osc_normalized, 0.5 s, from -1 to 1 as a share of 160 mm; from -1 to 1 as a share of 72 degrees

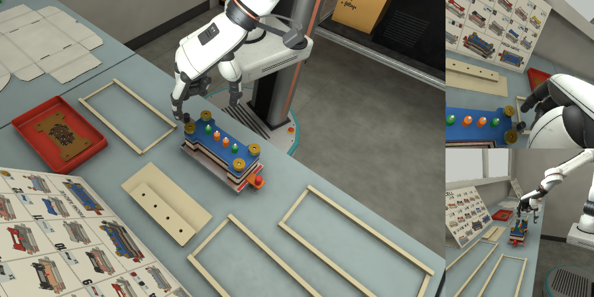R 431 376 119, 0 0 -100, 98 -21 0, 75, tips 21 1 177, 21 132 178, 9 62 106, -14 57 94, -30 56 84. Base. Camera 632 753 561, -32 -48 -82, -85 53 2

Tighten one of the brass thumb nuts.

[-0.385, 0.015, 0.062, -0.003, -0.003, 0.340, -0.09, 0.000, 0.000, 0.000, 0.000, 0.000, 0.000, 0.000, 0.000, 0.000, 0.000, 0.000, 0.000, 0.000, 0.000, 0.000, 0.000, 0.000, 0.000]
